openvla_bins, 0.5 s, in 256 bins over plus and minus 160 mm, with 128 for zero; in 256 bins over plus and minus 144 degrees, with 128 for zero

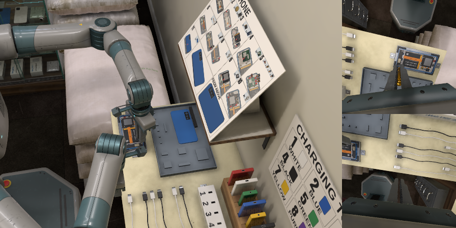R -173 248 1204, -5 61 79, 21 78 -59, 8. L -112 88 1396, -5 61 79, -54 -68 50, 10. Base. Camera 1219, 5 -62 -79

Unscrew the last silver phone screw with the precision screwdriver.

128 128 128 128 128 128 17 128 127 128 125 161 170 0 128 128 128
